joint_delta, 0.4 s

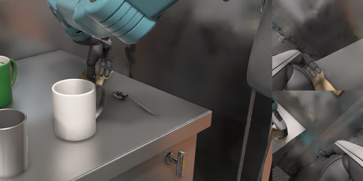R joints 20 -5 -27 130 -14 -114 18, 398 -97 216, 0 0 -100, 100 0 0, 96, tips 15 -12 123, 21 106 124, 4 106 125. L joints 45 17 -44 54 70 -58 -55, 537 118 15, 0 -1 -100, -39 92 -1, 47, tips 14 -15 124, 21 -78 126, 4 -77 125. Torso joints 465. Camera -209 740 400, 65 -65 -40, -70 -71 2

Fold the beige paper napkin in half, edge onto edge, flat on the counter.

R501500500499500500500500 L498502502503506497487498t501499500i500501500m500500500
